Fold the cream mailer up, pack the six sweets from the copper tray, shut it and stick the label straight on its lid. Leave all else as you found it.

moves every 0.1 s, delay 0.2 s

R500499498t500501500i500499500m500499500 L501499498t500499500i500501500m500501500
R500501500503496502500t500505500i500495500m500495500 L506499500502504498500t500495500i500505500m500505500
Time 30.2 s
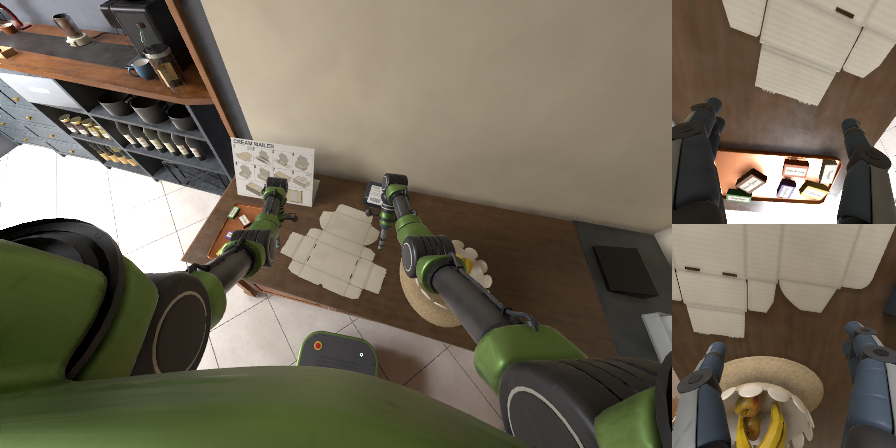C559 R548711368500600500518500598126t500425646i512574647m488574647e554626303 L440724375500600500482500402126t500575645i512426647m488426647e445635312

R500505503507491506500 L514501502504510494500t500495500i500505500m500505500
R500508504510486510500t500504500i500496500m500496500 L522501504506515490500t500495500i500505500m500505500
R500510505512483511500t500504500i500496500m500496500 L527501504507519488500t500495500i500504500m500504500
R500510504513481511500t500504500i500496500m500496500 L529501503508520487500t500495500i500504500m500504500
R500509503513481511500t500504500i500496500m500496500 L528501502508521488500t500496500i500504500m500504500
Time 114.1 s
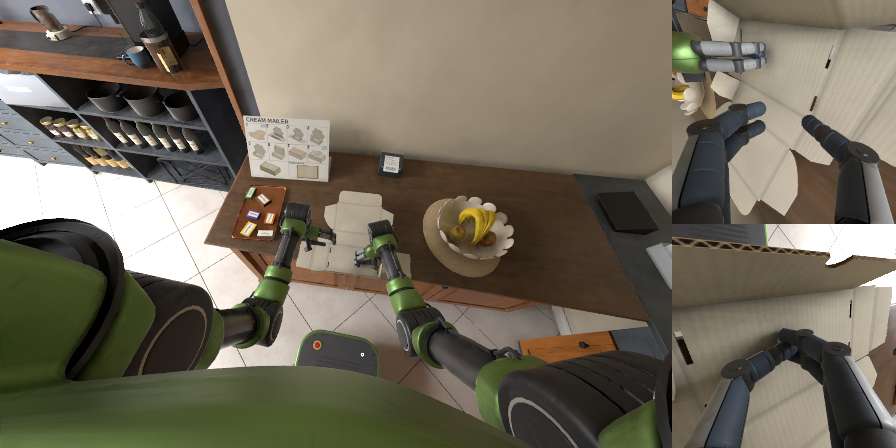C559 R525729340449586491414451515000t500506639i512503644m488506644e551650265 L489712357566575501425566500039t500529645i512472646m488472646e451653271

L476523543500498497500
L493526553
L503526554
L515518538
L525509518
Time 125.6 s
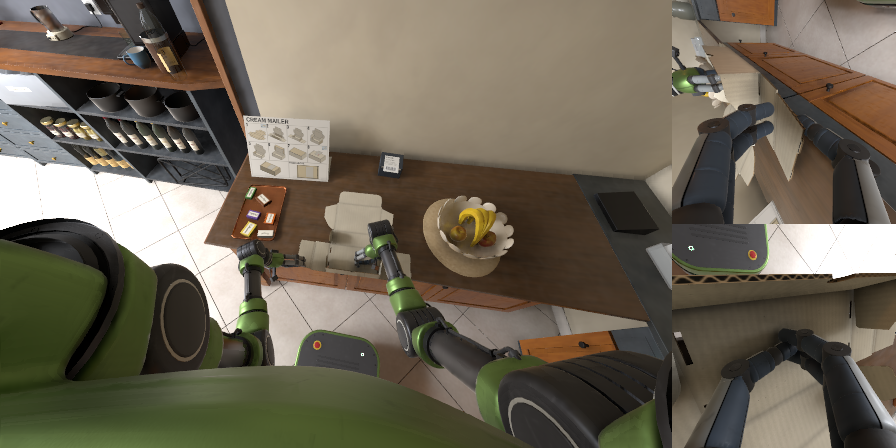C559 R525729340449586491414451515000t500506639i512503644m488505644e551650266 L462726339582556511443582508022t500521646i512481646m488481646e449655252

L508489534
L507491532t500499499
L505493523
Lt500498499
L502498504t500498500
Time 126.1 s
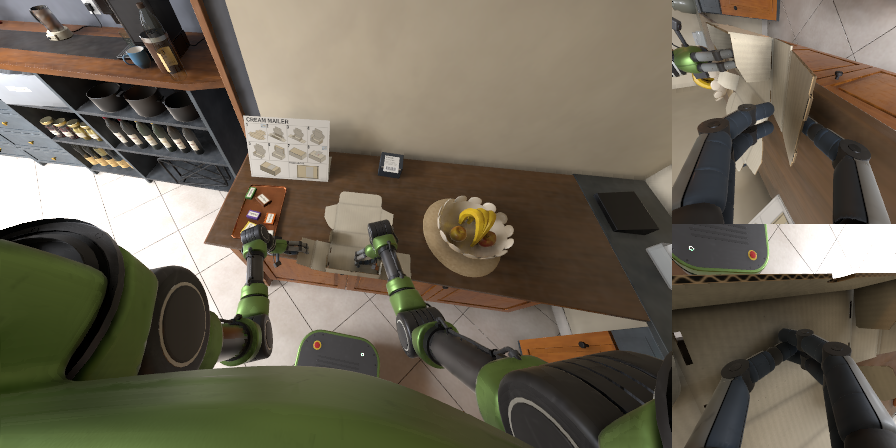C559 R525729340449586491414451515000t500506639i512503644m488505644e551650265 L465721352582556510443582508023t500521646i512481646m488481646e446655262

Lt500498500
Lt500498500
hold
L499501500t500499500i500504500m500504500
L496503500t500501500
L494504500i500504500m500504500
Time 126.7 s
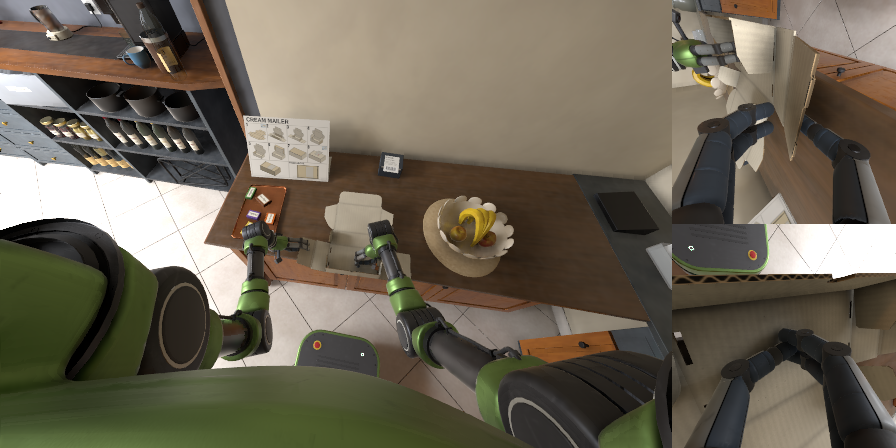C559 R525729340449586491414451515000t500506639i512503644m488505644e552650265 L465721354582556510443582508022t500520646i512481646m488482646e446654264

Li500504500m500504500
L498500499501500504500i500504500m500504500
L502496498502500512500i500504500m500504500
L504492498503500519500i500505500m500504500
L506490498503500523500i500505500m500504500
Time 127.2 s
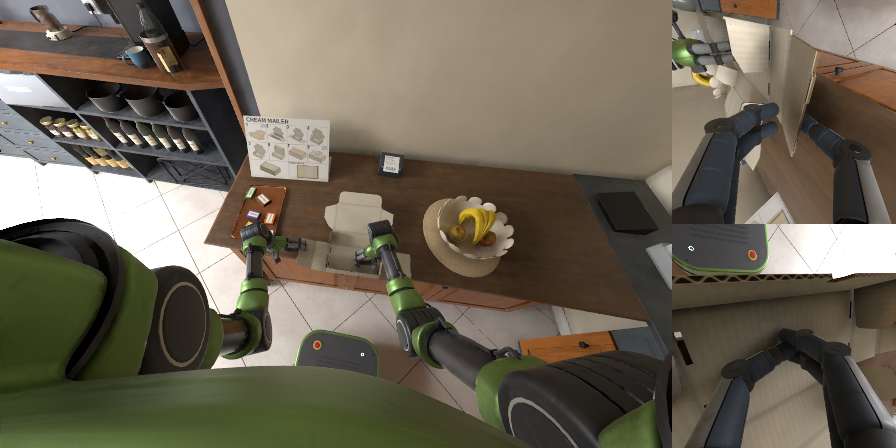C559 R525729340449586491414451515000t500506639i512503644m488505644e552650265 L464722354582556511443582508018t500522646i512487646m488487646e446654265

L507489499503500524500i500505500m500504500
L508490499503500525500i500505500m500504500
L508490499504500525500t500498499i500500499m500499500
L509490498504500525500t500491497i500504498m500504498
L510490498504500525500t500480492i500512494m500512494
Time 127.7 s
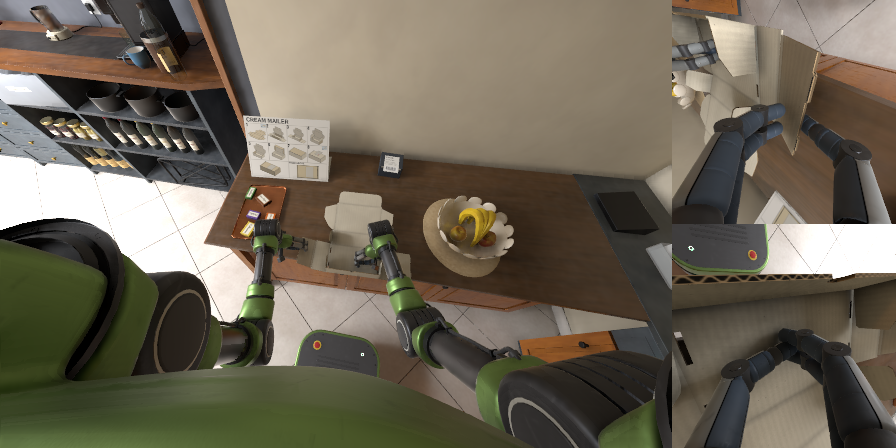C559 R525729340449586491414451515000t500506639i512503644m488505644e551650265 L465719354560579513420559511011t500522646i512494647m488493646e448655258

L513491498504500525500t500472486i500519489m500520489
L515492498503500525500t500475486i500520488m500518490
L517492498503500525500t500476487i500522488
L521495497503500525500
L527499497503500525500
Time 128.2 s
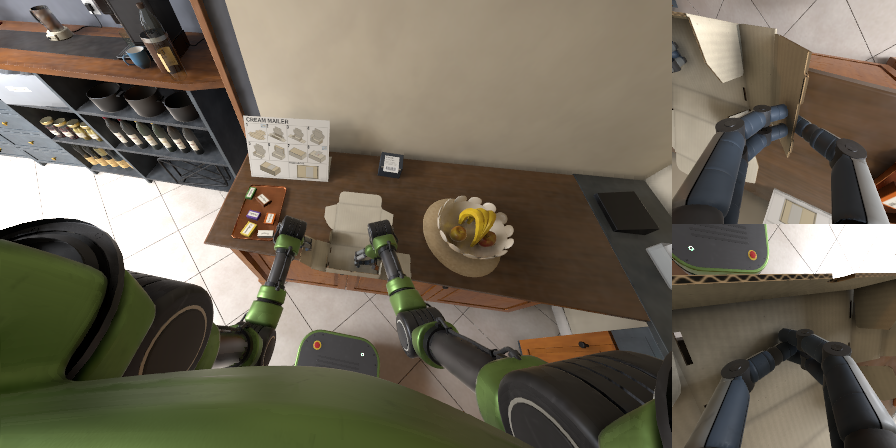C559 R525729340449586491414451515000t500506639i512503644m488505644e551650266 L468716353532593517406530513000t500513642i512496644m488498643e448655257

L531506496503500522500m500517491
L532513496503500517500
L526514496502501511500
L517511497t500479489m500519489
L509506498500500502500
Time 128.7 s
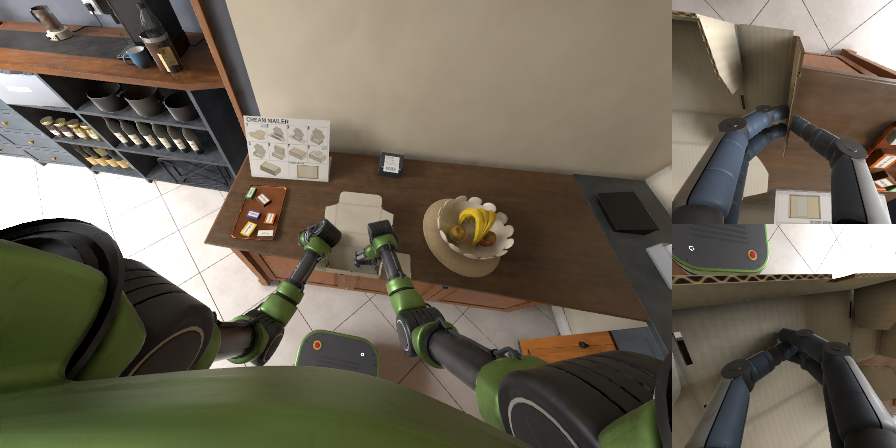C559 R525729340449586491414451515000t500506639i512503644m488505644e551650266 L478717352499598522401496513000t500512641i512499645m488498644e453654265

Lt500480490m500521487
L504494499499500498500
L507481499499500496500
L514470497498500494500
L522466496498500492500
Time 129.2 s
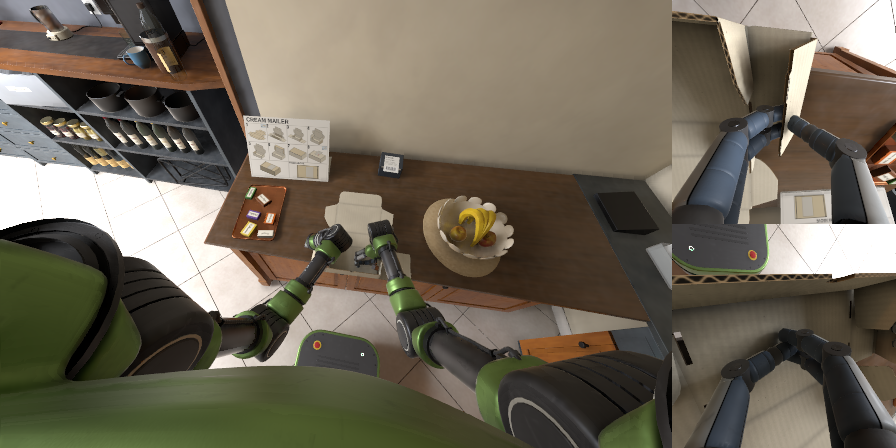C559 R525729340449586491414451515000t500506639i512503644m488505644e551650266 L481719352496597522401493514000t500511641i512499645m488497645e454654266

L531470494498500491500t500481491i500519487m500522486
L537477493498500490500
L534486494499500491500
L524494495t500481492i500520487m500524485
Lm500525483
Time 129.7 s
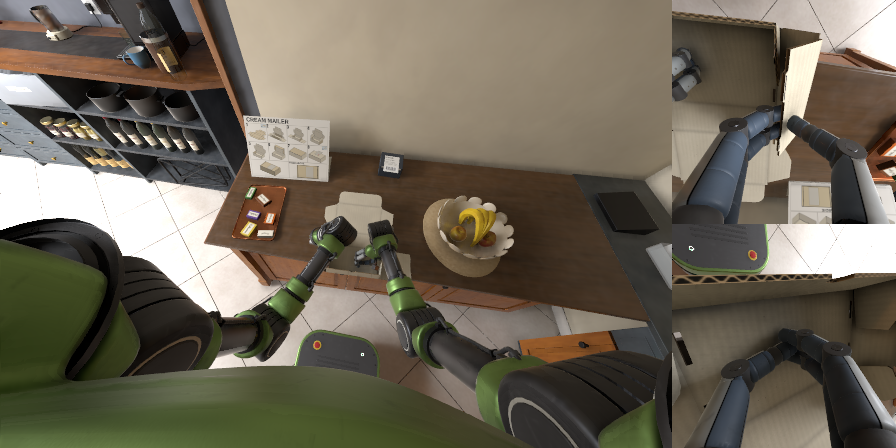C559 R525730340449586491414451515000t500506639i512503644m488505644e552650266 L491706351505598521401502514000t500511641i512498645m488496646e456654267

hold
hold
hold
Lt500483493i500521486m500526483
hold
